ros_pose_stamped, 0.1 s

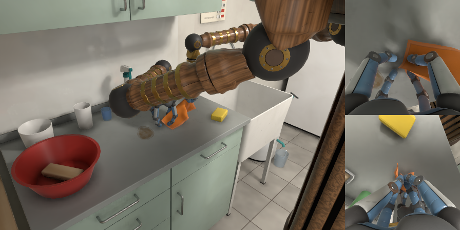R 638 -81 127, 0 0 -100, -12 99 0, 0, tips 0 -6 182, 11 3 180, 2 14 181, -12 1 182. L 695 56 18, 0 0 -100, 33 -95 0, 48, tips 0 32 179, 34 0 179, 0 -36 179, -33 -1 179. Camera -154 727 664, 66 -57 -49, -65 -76 1
right_pose: {position: {x: 0.6382, y: -0.0814, z: 0.1270}, orientation: {x: 0.061, y: -0.998, z: 0.000, w: 0.001}}
right_gripper: {position: 0.0001}
right_thumb: {thumb_x: 0.0000, thumb_y: -0.0057, thumb_z: 0.1818}
right_index: {index_x: 0.0105, index_y: 0.0026, index_z: 0.1804}
right_middle: {middle_x: 0.0018, middle_y: 0.0140, middle_z: 0.1812}
right_ring: {ring_x: -0.0120, ring_y: 0.0007, ring_z: 0.1818}
left_pose: {position: {x: 0.6947, y: 0.0563, z: 0.0181}, orientation: {x: 0.986, y: 0.166, z: -0.001, w: 0.001}}
left_gripper: {position: 0.0481}
left_thumb: {thumb_x: 0.0000, thumb_y: 0.0321, thumb_z: 0.1789}
left_index: {index_x: 0.0342, index_y: -0.0005, index_z: 0.1788}
left_middle: {middle_x: -0.0004, middle_y: -0.0356, middle_z: 0.1787}
left_ring: {ring_x: -0.0328, ring_y: -0.0007, ring_z: 0.1786}

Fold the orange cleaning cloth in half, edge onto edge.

right_pose: {position: {x: 0.6382, y: -0.0812, z: 0.1270}, orientation: {x: 0.061, y: -0.998, z: 0.000, w: 0.001}}
right_gripper: {position: 0.0000}
right_thumb: {thumb_x: 0.0000, thumb_y: 0.0136, thumb_z: 0.1714}
right_index: {index_x: -0.0133, index_y: -0.0004, index_z: 0.1657}
right_middle: {middle_x: 0.0004, middle_y: -0.0107, middle_z: 0.1664}
right_ring: {ring_x: 0.0142, ring_y: 0.0003, ring_z: 0.1652}
left_pose: {position: {x: 0.6934, y: 0.0541, z: 0.0163}, orientation: {x: 0.986, y: 0.166, z: -0.002, w: 0.000}}
left_gripper: {position: 0.0394}
left_thumb: {thumb_x: 0.0000, thumb_y: 0.0271, thumb_z: 0.1789}
left_index: {index_x: 0.0292, index_y: -0.0005, index_z: 0.1788}
left_middle: {middle_x: -0.0004, middle_y: -0.0306, middle_z: 0.1787}
left_ring: {ring_x: -0.0278, ring_y: 0.0003, ring_z: 0.1787}
